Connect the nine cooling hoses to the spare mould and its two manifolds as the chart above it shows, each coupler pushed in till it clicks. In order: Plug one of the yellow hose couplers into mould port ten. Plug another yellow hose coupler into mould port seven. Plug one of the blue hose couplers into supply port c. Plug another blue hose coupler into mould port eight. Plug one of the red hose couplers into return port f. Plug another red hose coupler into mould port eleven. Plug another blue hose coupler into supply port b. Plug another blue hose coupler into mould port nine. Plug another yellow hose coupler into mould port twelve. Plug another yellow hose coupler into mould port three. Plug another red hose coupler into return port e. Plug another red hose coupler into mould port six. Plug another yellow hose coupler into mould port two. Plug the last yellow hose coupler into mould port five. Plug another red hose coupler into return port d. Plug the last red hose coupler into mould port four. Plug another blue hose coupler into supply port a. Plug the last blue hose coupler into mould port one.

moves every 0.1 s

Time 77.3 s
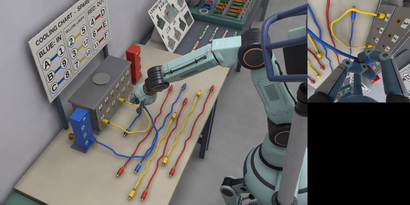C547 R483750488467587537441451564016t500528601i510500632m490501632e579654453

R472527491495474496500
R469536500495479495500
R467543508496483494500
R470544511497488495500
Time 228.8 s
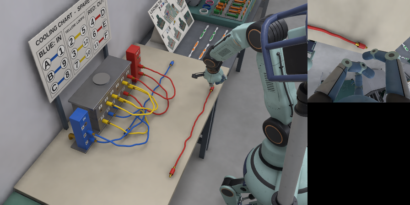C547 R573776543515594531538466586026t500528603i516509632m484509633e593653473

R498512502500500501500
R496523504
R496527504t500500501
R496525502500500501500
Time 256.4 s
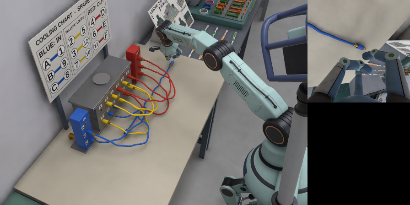C547 R521776596514594532537465586024t500525607i516509632m485508632e565704509

hold
R498521500499501501500
R497540500498502501500
R497538501
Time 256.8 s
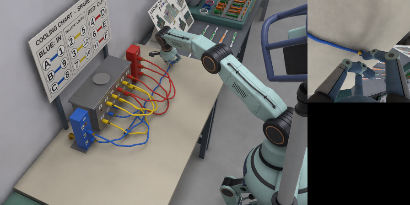C547 R520787596514594530539467586026t500528603i516509632m485508632e564709510

R499521501
R500512500500500501500
R500508500
R500504500
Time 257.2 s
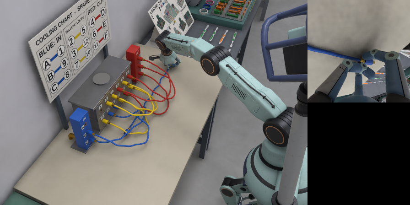C547 R520792596513595530539467586026t500528603i516509632m485508632e564713511

Rt500500499
R500500500t500500498
hold
Ri491495502m509495502
Rt500500501i490494499m511494499
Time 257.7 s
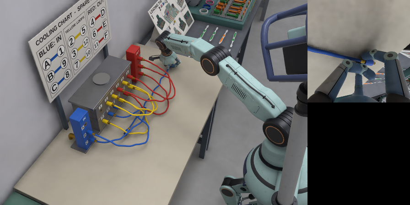C547 R520792596513594530539467586021t500528601i513507634m488507634e564712511

Ri485492488m515492488
Rt500500502i485492487m515492487
Ri486495489m514494489
Ri486498493m513498493
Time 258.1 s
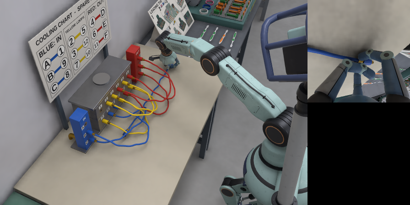C547 R520792596513595530539467586016t500528603i511501630m491500630e564712511

hold
Rt500500499
Rt500500498
hold
hold
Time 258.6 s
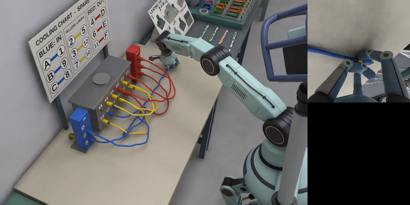C547 R520792596513595530539467586016t500528601i511501631m490501631e564712511

R501487502502500499500
R503473505505500497500
R508462508509500496500
R513455512511500495500
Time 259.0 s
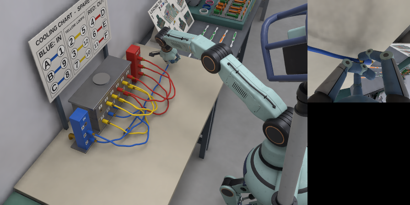C547 R521782598516592537538460583016t500528601i511501631m490501631e564706509

R517449515513500494500
R520447516514500493500
R522444516515500492500
R524444515515500492500
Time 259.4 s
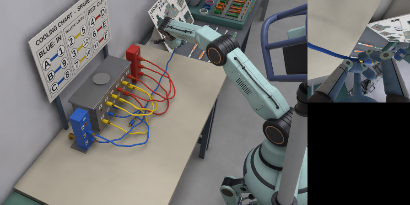C547 R530759606524580555533440573016t500528601i511501631m490500631e568693504

R526444510514500493500
R527444505513500494500
R528444500511500495500
R529444497510501495500
